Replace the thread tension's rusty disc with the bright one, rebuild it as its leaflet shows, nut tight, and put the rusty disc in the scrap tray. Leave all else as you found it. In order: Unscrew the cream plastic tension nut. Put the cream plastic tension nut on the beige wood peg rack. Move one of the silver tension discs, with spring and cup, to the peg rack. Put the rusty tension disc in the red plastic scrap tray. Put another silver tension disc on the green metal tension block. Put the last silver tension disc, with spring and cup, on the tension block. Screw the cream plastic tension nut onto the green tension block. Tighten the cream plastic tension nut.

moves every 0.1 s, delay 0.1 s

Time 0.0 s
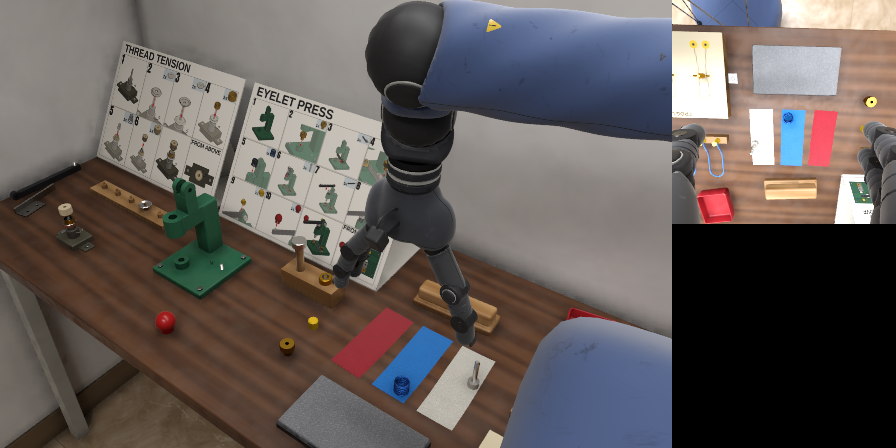C536 R519635392500600500422500563152t500408677i515590678m485590678e612545335

R499499499
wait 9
B500502500
B499506500
B498511500
B496517500
B495523500
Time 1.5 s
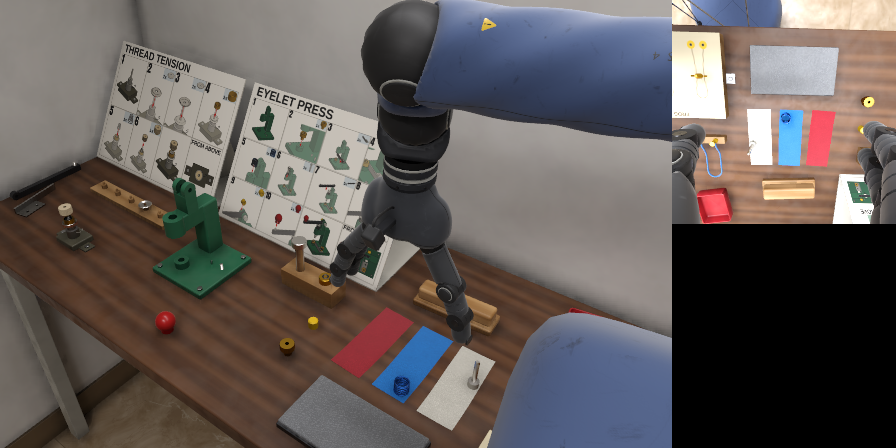C536 R517635393500600500422500563152t500408677i515590678m485590678e610545336

B494529500
B494535500
B493540500
B491545500
B490550500
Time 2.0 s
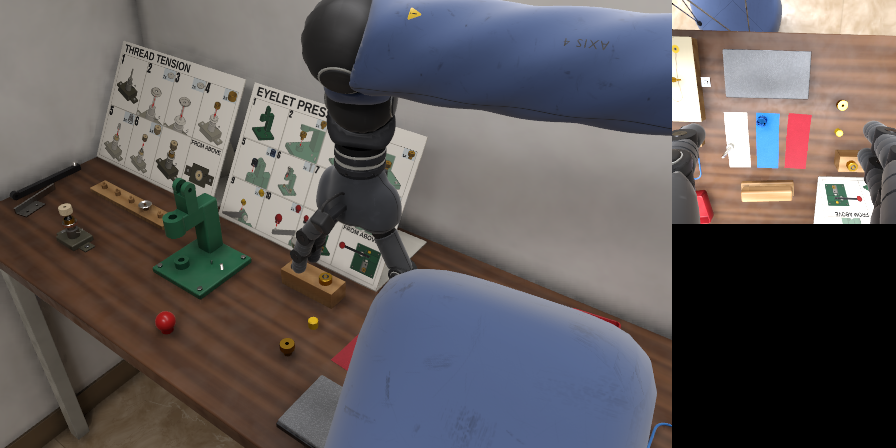C536 R502635401500600500422500563152t500408677i515590678m485590678e595545344

B490554500
B489558501
B488561501
B487565500
B487568500
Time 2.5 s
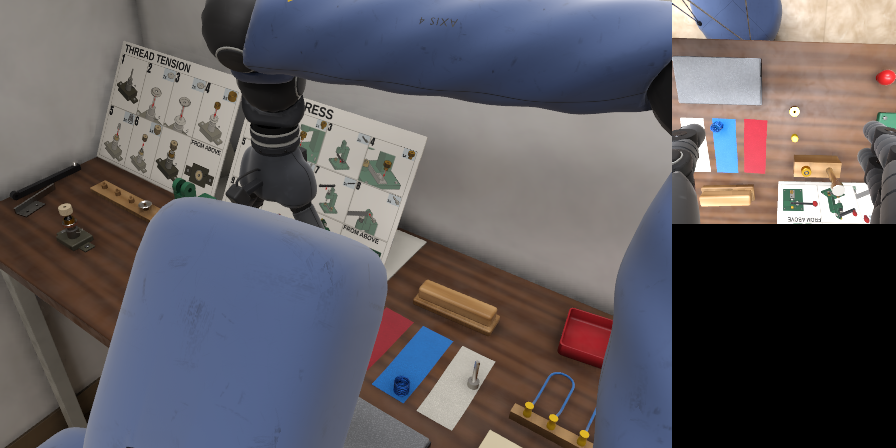C536 R476635415500600500422500563152t500408677i515590678m485590678e569545358

B487570500
B486572500
B486573500
B485574501
B485574501
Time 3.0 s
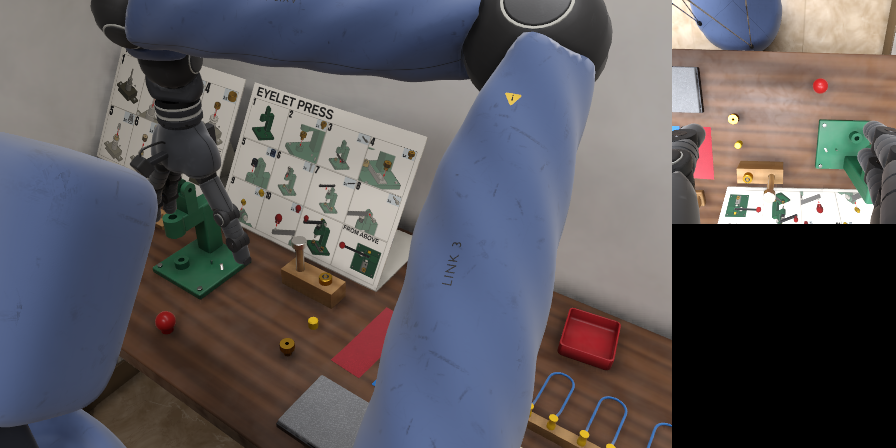C536 R442635433500600500422500563152t500408677i515590678m485590678e535545376

B486574500
B486574500
B486573500
B486572500
B487569501
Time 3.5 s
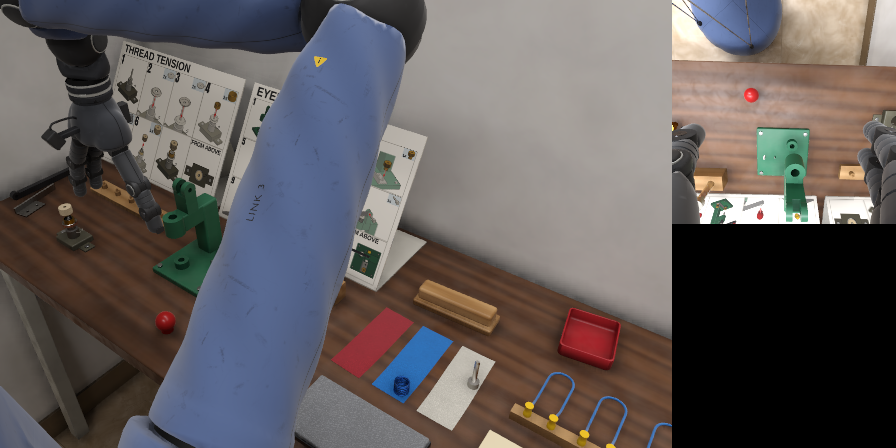C536 R407635452500600500422500563152t500408677i515590678m485590678e500545395

B487566501
B488564500
R500499499 B488560500
B489556500
B490552500
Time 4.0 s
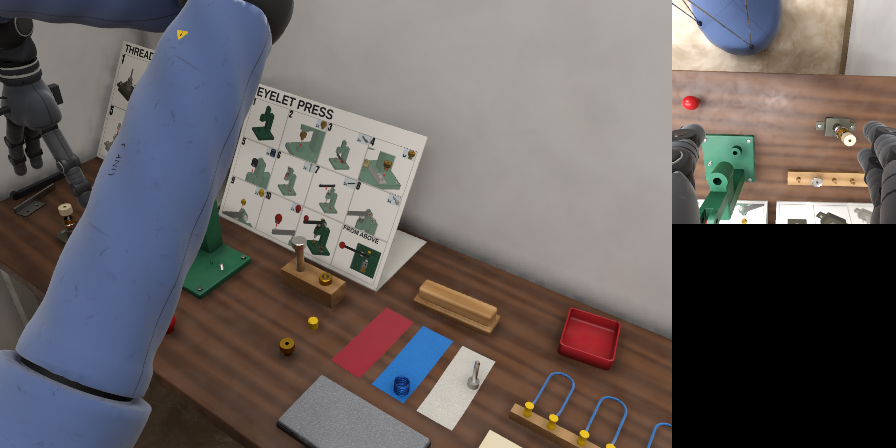C536 R375635468500600500422501563152t500408677i515590678m485590678e468545412

B491548500
B492543500
B493538500
B494532500
B495527500
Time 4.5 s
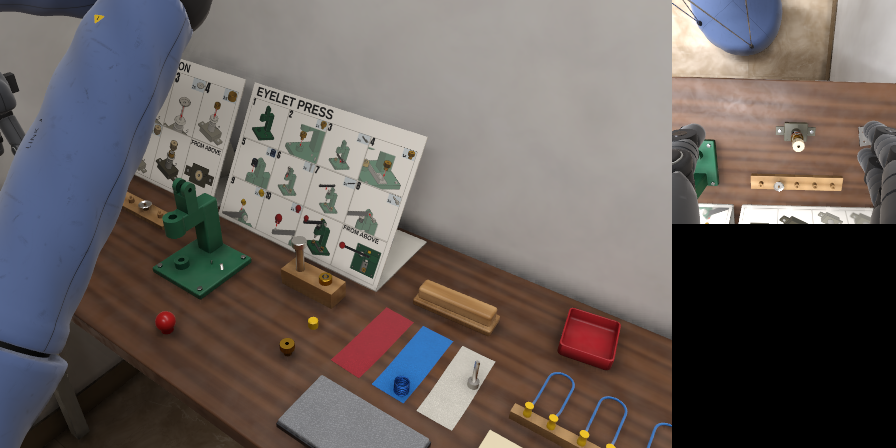C536 R353635480500600499422501563152t500408677i515590678m485590678e446545424

B496522500
B497515500
B498509500
hold
hold
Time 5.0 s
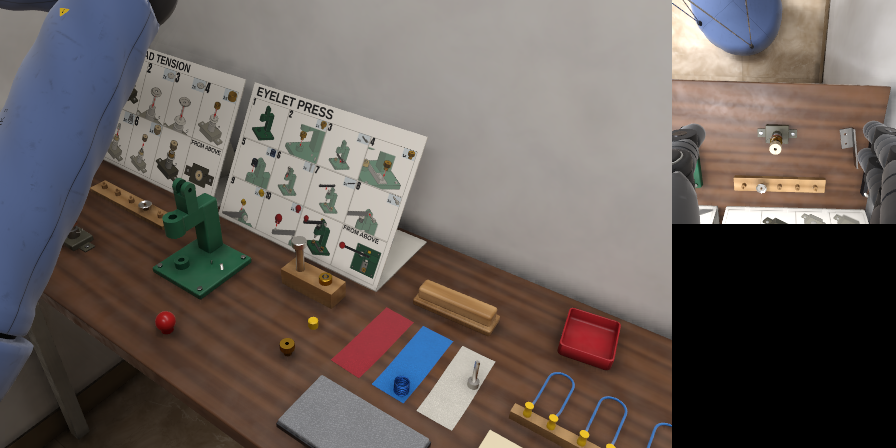C536 R344635485501600499422501563152t500408677i515590678m485590678e437545429

R501499499t500501500i500499500m500499500
R503499502500496500500t500509500i500491500m500491500e501496496
R506500505500493500500t500512500i500488500m500488500e500490492
R508501507500490500500t500511500i500489500m500489500e499485488
R509502508500488500500t500509499i500490499m500490499e497482485
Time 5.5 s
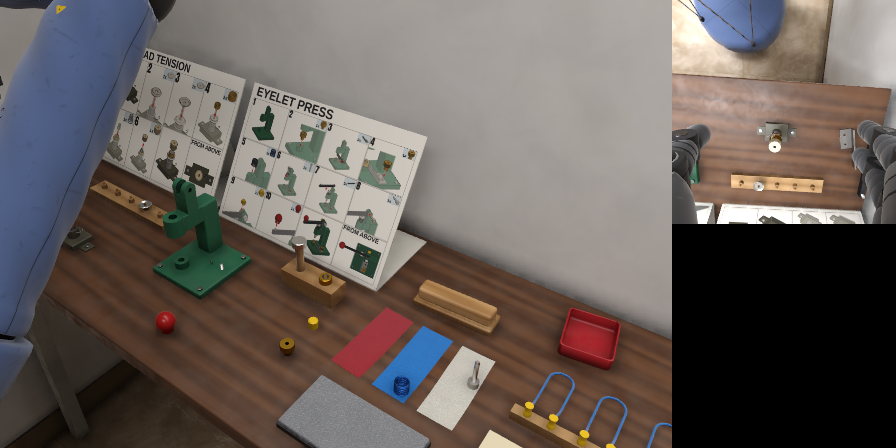C536 R345635486500600499419501559143t500416677i515582679m485582679e437543427

R511503509501487500500t500507500i500489500m500489500e496480484
R512505510501486500500t500506500i500489500m500489500e496481484
R512506510500484500500t500506500i500489500m500489500e495483486
R512507511500483500500t500507500i500489500m500489500
R512509511501483500500t500507500i500489500m500489500e502498497
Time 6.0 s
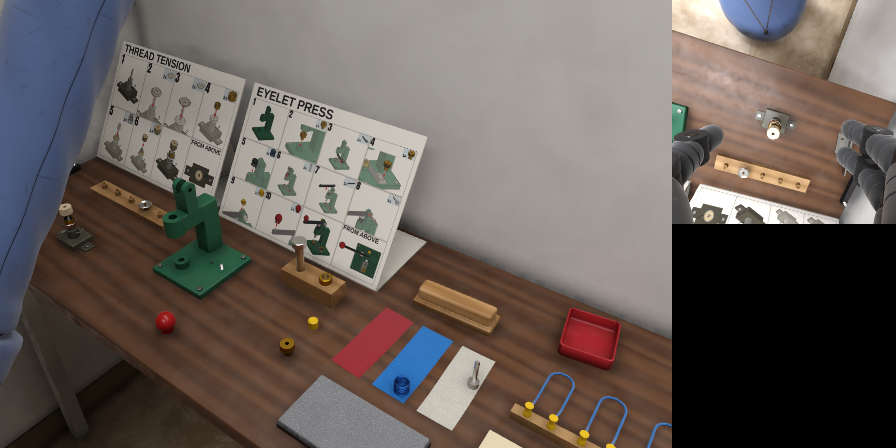C536 R352638491501600499407501536115t500428677i515566678m485566678e434533419

R511512511501483500500t500508500i500489500m500489500
R510513509501483500500t500508500i500488500m500488500
R509515509500482500500t500509500i500488500m500488500
R507517507500482500500t500509500i500488500m500488500
R506518506501483500500t500509500i500488500m500488500e506511508
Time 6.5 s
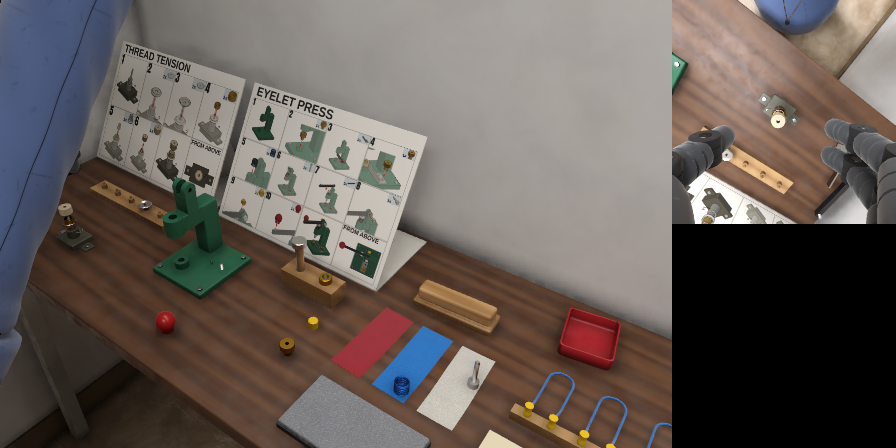C536 R358645497500600500400500505087t500440677i515549678m485549678e434533419

R503517504501485500500t500509500i500488500m500488500
R502517502500486500500t500511500i500495500m500495500
R501515501500486500500t500511500i500495500m500495500
R501514500501487500500t500512500
R500512500501489500500t500503500i500499500m500499500
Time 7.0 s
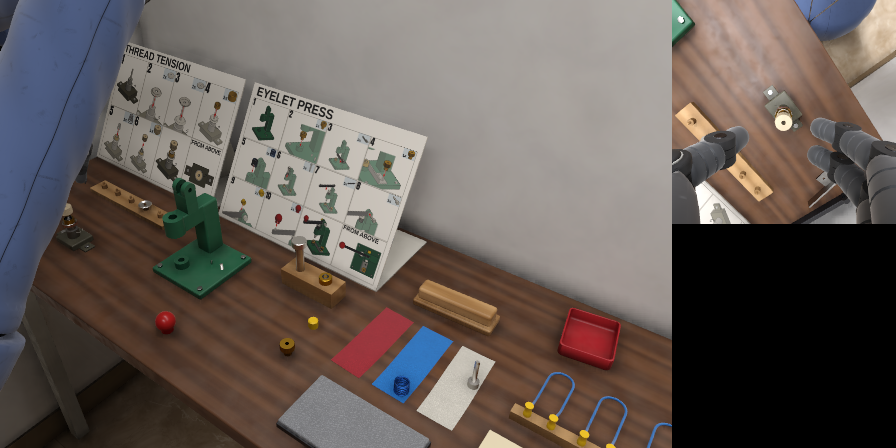C536 R360655499500600500403500476059t500455677i515536678m485536678e435537422

R500510499500492500500t500507498i500493498m500493498
R499505499500495500500t500504500i500499500m500499500
Rt500507499i500496499m500496499
Rt500513497i500492498m500492498
Rt500501500i500502500m500502500
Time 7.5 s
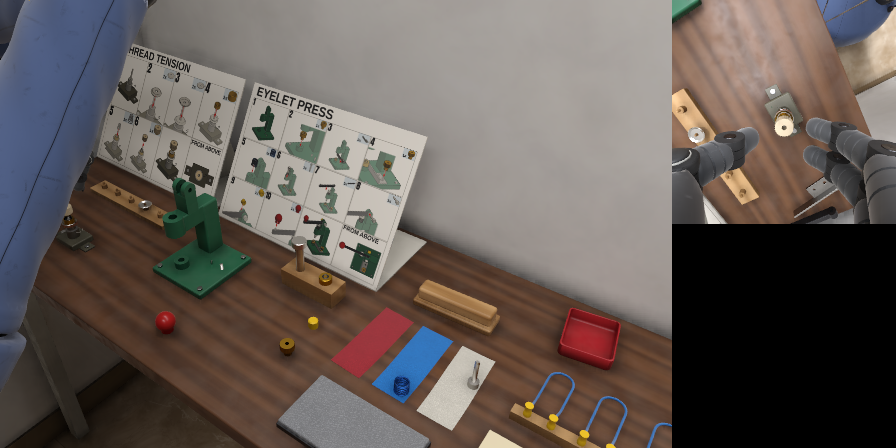C536 R361659499500600500407500463045t500464676i515531678m485531678e436539423

Rt500498501
hold
R499499500
R498498500
hold
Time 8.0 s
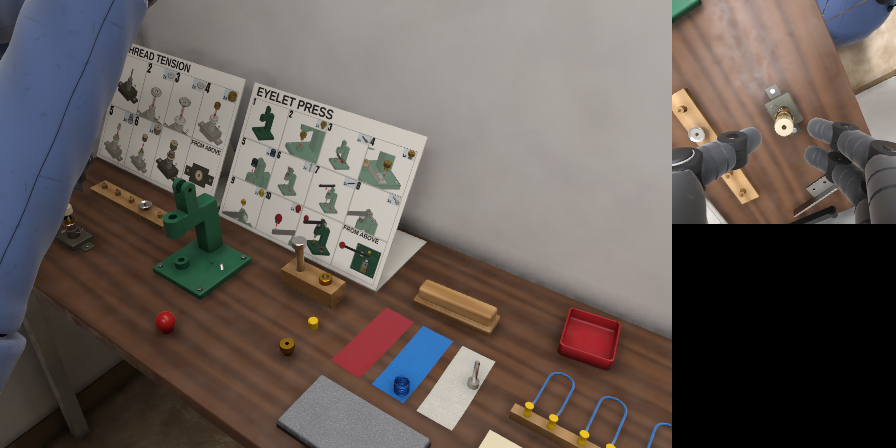C536 R361659499500600500407500463045t500466677i515533678m485533678e436539423

hold
hold
R499501499t500505500i500496500m500496500
R499503499
R499504499i500496500m500496500
R499505500t500501500i500500501m500500501
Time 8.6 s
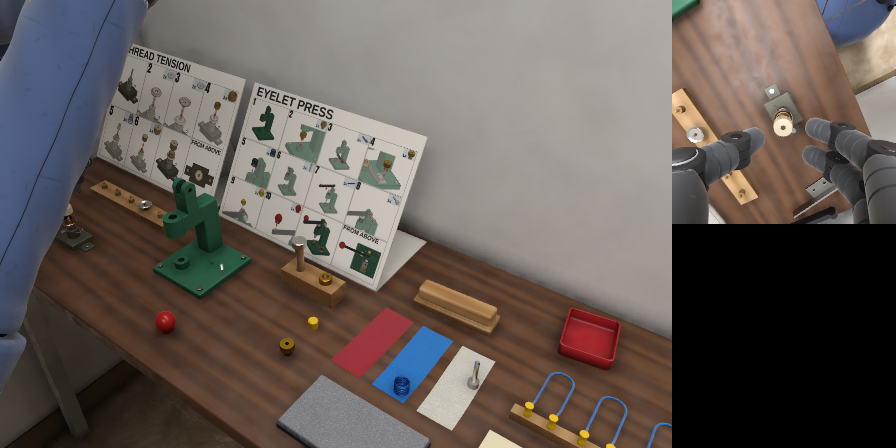C536 R360660499500600500407500463038t500470677i515530678m485530678e435539424

R499505500t500506498i500496499m500496499
R499505500t500501500i500498500m500498500
R499504500t500504499i500497499m500497499
R499504500t500498501i500500501m500500501
R500505500
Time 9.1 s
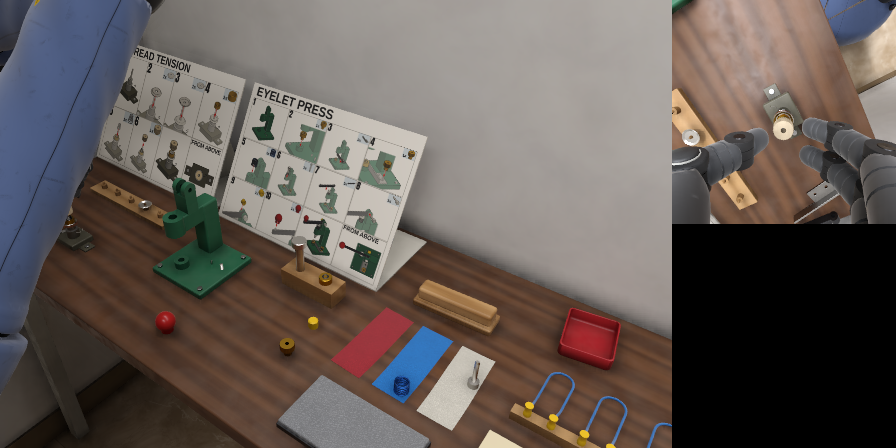C536 R360663500500600500407500463031t500473676i515527677m485527677e436541425

R500505500
R499505500
R499504499
R499505499500501500500
R500505500
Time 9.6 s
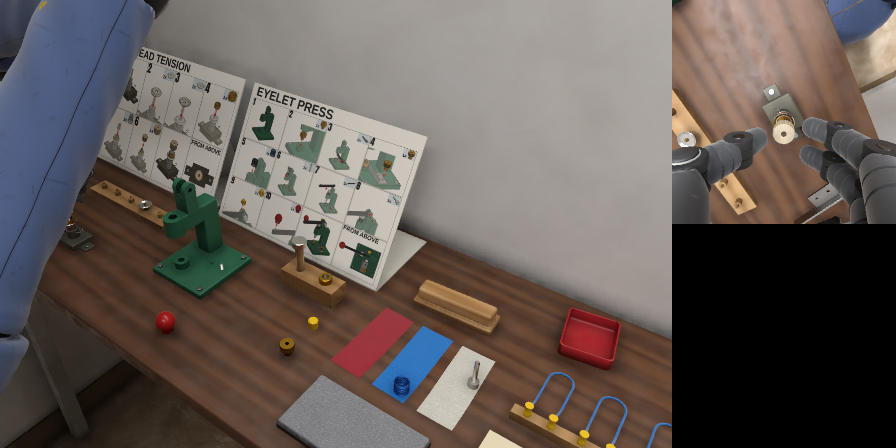C536 R360666500500600500407500464034t500472677i515528678m485528678e436542427

R500505500
R499505500e498501502
R499505499
R500505499
R500505500
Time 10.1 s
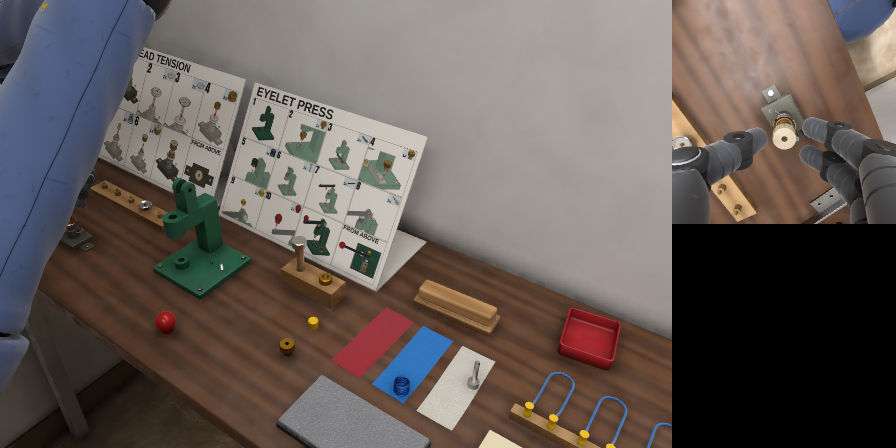C536 R360669500500600500407500464034t500472677i515528678m485528678e436543428

R500504500
R499502500
hold
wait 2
Rt500505500i500494500m500494500
hold
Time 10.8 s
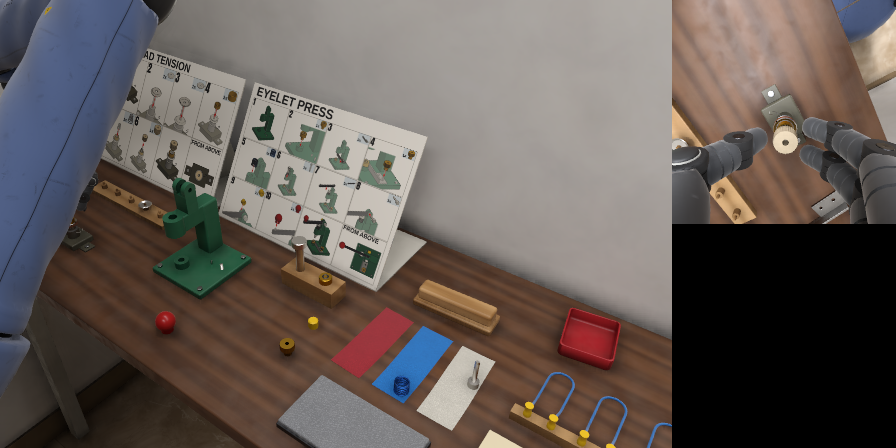C536 R361671500500600500407500464034t500472677i515528678m485528678e436545428

Rt500505500i500494500m500494500
Rt500505500i500494500m500494500
Rt500505500i500494500m500494500
Rt500505500i500494500m500494500
Rt500499500i500494500m500494500
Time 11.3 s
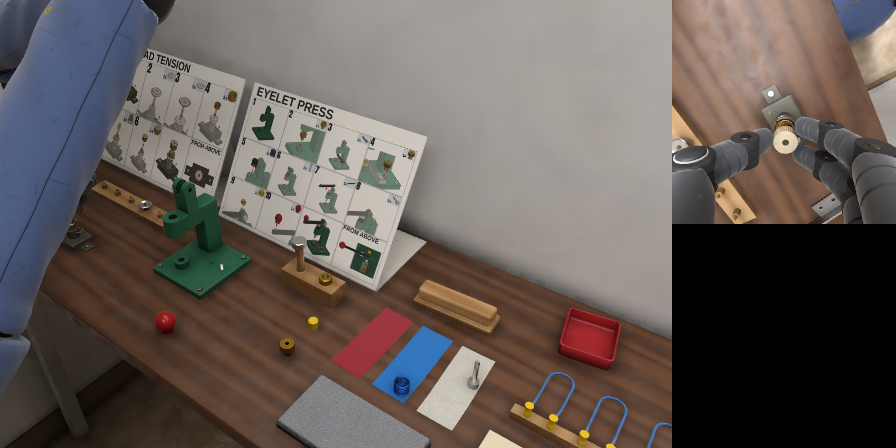C536 R361671500500600500407500464018t500479677i515519678m485519678e436545428

Rt500499500i500498500m500499500
Rt500508497i500495497m500494497
Rt500517494i500490495m500489495
Rt500522491i500486494m500485494
Rm500485494
hold
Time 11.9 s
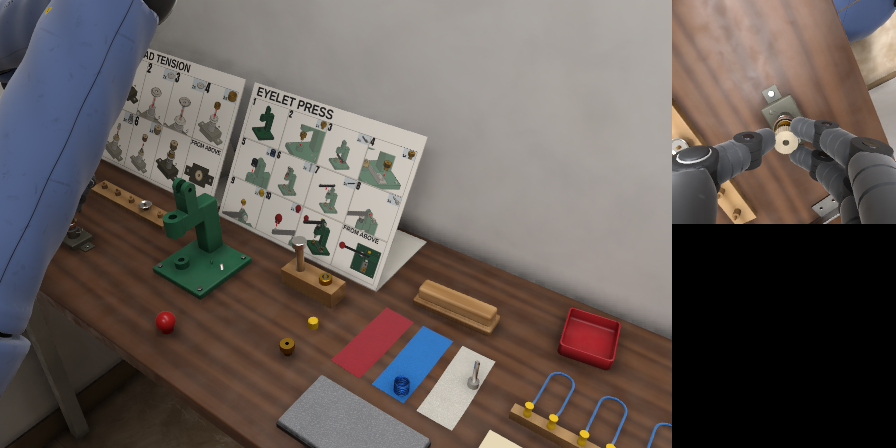C536 R361671500500600500407500464013t500481676i515515678m485516678e436545428

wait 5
R499499499500492499500
R499499500500482499500
R498499500500469500500
R498499501500457500500e488486493
R498499501500449500500
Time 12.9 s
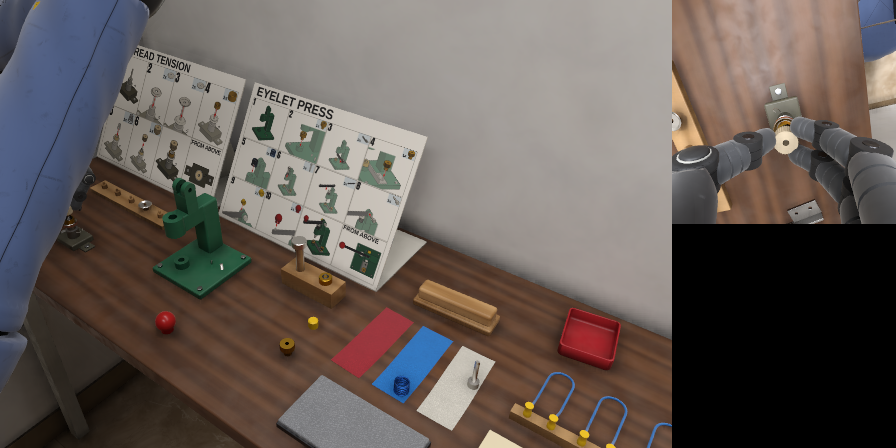C536 R361671500500600500424500435012t500481676i515515678m485516678e434542428

R497499500501447500500e481482491
R497499500501447500500
R497499500500447500500
R497498500500447500500e478484491
R496498500500447500500
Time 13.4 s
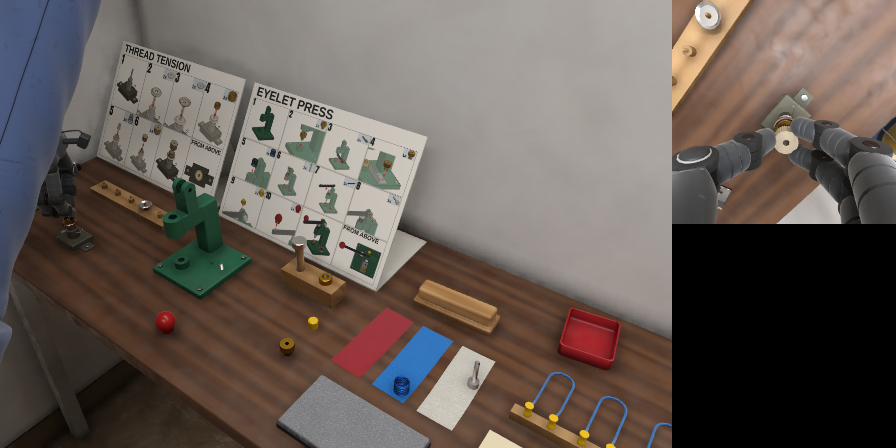C536 R360671501500600500510500401012t500481676i515516678m485516678e424533423

R496498499500447500500
R496498499500447500500
R497498499501451500500e492495496
R497498499501455501500t500518492i500485494m500484494
R497498499500457501500e504502502
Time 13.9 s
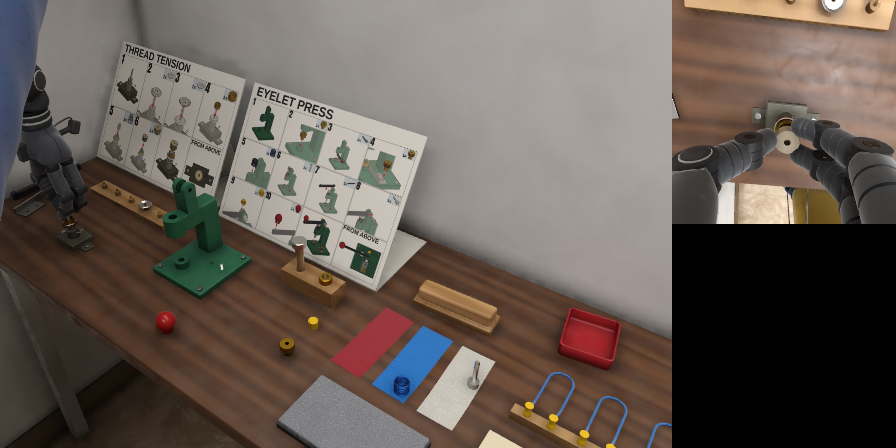C536 R360671501500600501586500449012t500482676i515516678m485517678e413526418

R497498499500457500500
R498499499500458500500e504503502
R498498499500458500500e503502501
R498498499500458501500e506503502
R498498499500457500500e501500500
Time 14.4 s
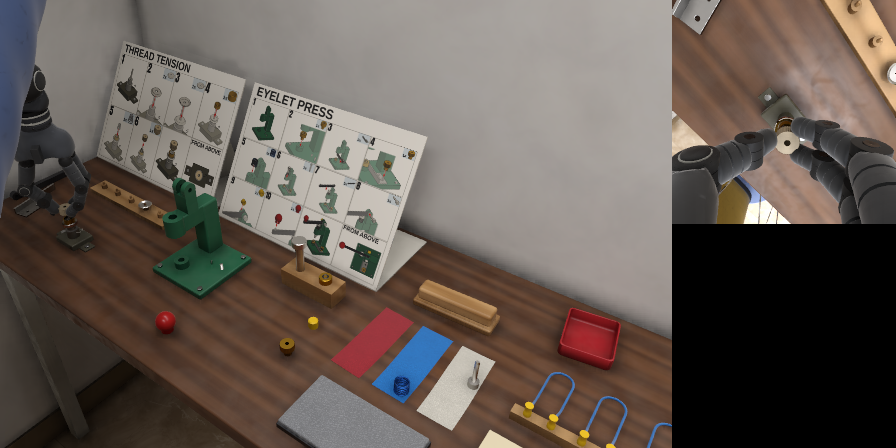C536 R359671501500600500597500526012t500482676i515516678m485517678e413525418

R498498499500458500500e504502502
R498498499500460500500e503501501
R498498499500473501500
hold
hold
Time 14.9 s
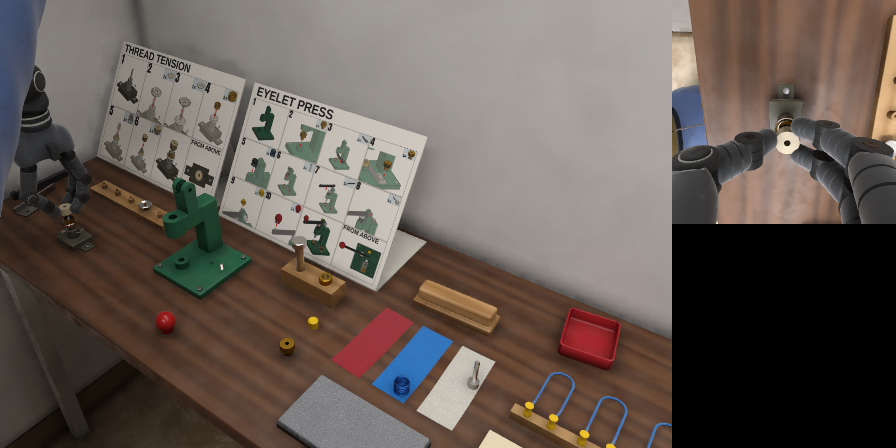C536 R359671500500600500563500578012t500482676i515516678m485517678e413525417

R498499500500500500500
hold
R499499499
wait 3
R499499499500500500500
hold
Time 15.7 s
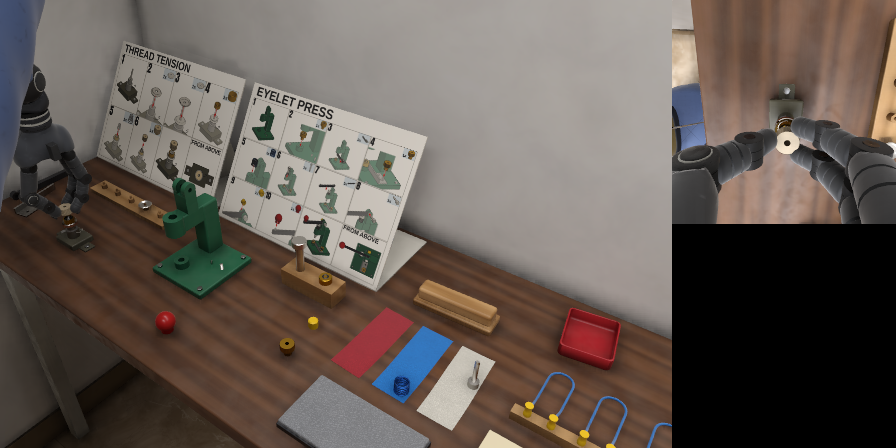C536 R359671500500600500562500578012t500482676i515516678m485517678e413525417

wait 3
Rt500509497i500492497m500491497
Rt500501500i500499500m500499500
Rt500498500i500501500m500501500
Rt500497500i500503500m500503500
Rt500497499i500503499m500504499
Rt500493500i500508500m500508500
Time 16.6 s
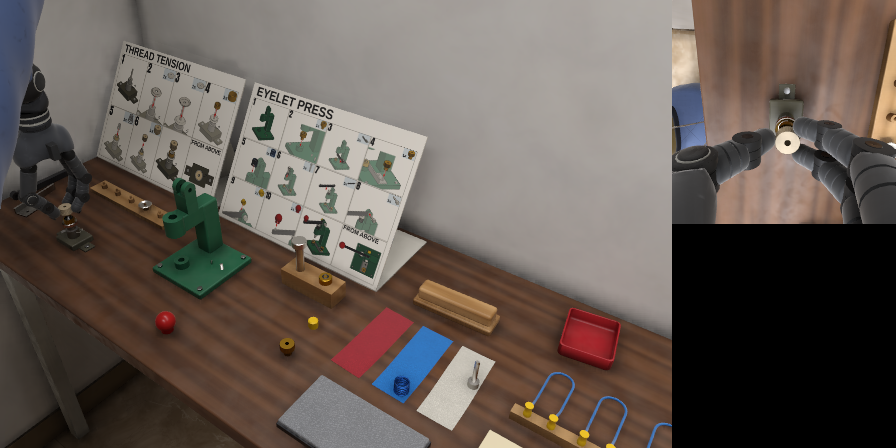C536 R359671500500600500562500578018t500479676i515519678m485520679e413525417

Ri500508500m500507499
Ri500506500m500504499
Ri500502500m500501500
hold
R499499500500507500500m500499500
